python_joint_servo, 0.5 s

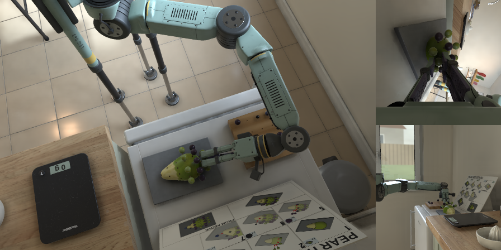R joints -48 92 96 66 21 98 10, 736 -25 911, -44 -79 -41, -20 -36 91, 15. Torso joints 616. Base. Camera 861 -132 1699, -30 14 -94, 59 81 -6
arm.servo_j([-0.840, 1.603, 1.684, 1.151, 0.372, 1.718, 0.169])
arm.gripper.move(0.015)
torso.move(0.616)
base.move(0.000, 0.000, 0.000)

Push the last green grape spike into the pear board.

arm.servo_j([-0.838, 1.603, 1.683, 1.148, 0.372, 1.719, 0.168])
arm.gripper.move(0.031)
